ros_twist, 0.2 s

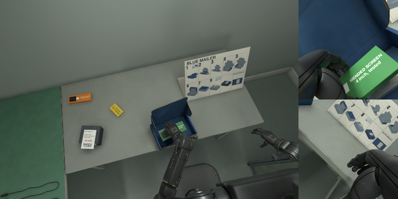R 274 -302 882, 7 10 -99, 97 21 9, 76, tips 13 -5 105, 18 84 105, 4 84 105, -10 84 102, -23 83 88. L 414 172 903, 7 2 -100, -97 -23 -8, 53, tips 13 -7 105, 18 -73 105, 3 -73 105, -10 -73 103, -23 -69 92. Base. Camera 185 325 1947, 40 -5 -92, -19 -98 -3

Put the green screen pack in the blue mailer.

right_twist: {linear: {x: 0.004, y: 0.000, z: -0.001}, angular: {x: 0.00, y: 0.00, z: 0.00}}
right_gripper: {position: 0.076}
right_thumb: {thumb_x: 0.000, thumb_y: 0.000, thumb_z: 0.000}
right_index: {index_x: 0.000, index_y: 0.000, index_z: 0.000}
right_middle: {middle_x: 0.000, middle_y: 0.000, middle_z: 0.000}
right_ring: {ring_x: 0.000, ring_y: 0.000, ring_z: 0.000}
right_little: {little_x: 0.000, little_y: 0.000, little_z: 0.000}
left_twist: {linear: {x: 0.034, y: -0.001, z: -0.162}, angular: {x: -0.02, y: 0.09, z: 0.00}}
left_gripper: {position: 0.039}
left_thumb: {thumb_x: 0.000, thumb_y: 0.000, thumb_z: 0.000}
left_index: {index_x: 0.000, index_y: 0.000, index_z: 0.000}
left_middle: {middle_x: 0.000, middle_y: 0.000, middle_z: 0.000}
left_ring: {ring_x: 0.000, ring_y: 0.000, ring_z: 0.000}
left_little: {little_x: 0.000, little_y: 0.000, little_z: 0.000}
cmd_vel: {linear: {x: 0.000, y: 0.000}, angular: {z: 0.00}}
